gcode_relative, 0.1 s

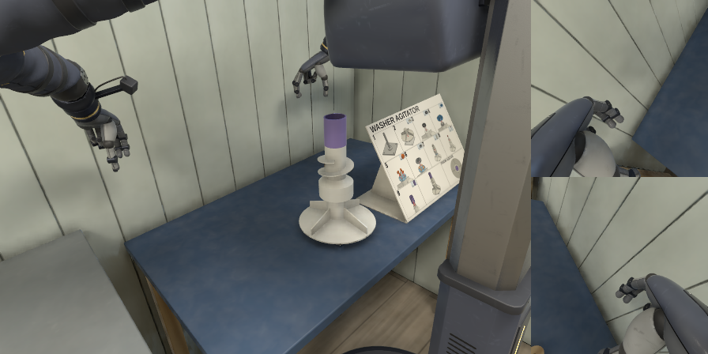R 561 -327 324, 0 0 -100, 87 50 0, 76, tips 15 1 125, 24 92 126, 7 92 126, -10 40 66, -21 39 60. L 558 330 322, 0 0 -100, -87 50 0, 68, tips 15 -5 124, 24 -88 125, 6 -88 125, -10 -40 66, -21 -39 60. Base. Camera -217 512 587, 71 -55 -44, -65 -75 -11

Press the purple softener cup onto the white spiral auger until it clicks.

M2
